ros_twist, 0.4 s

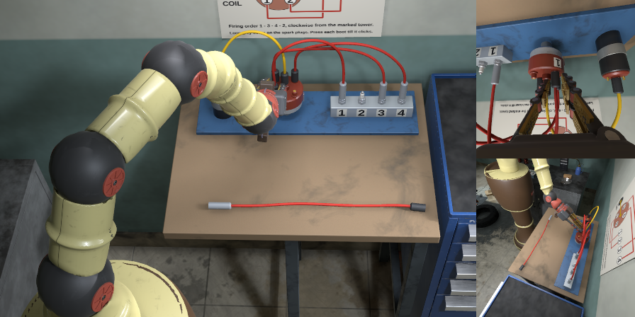R 688 -423 1073, 80 -21 -57, 26 97 0, 27. Camera -588 -288 2455, 61 -1 -79, -11 -99 -7

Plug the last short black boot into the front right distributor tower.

twist: {linear: {x: -0.031, y: 0.005, z: 0.022}, angular: {x: 0.00, y: 0.03, z: 0.02}}
gripper: {position: 0.027}
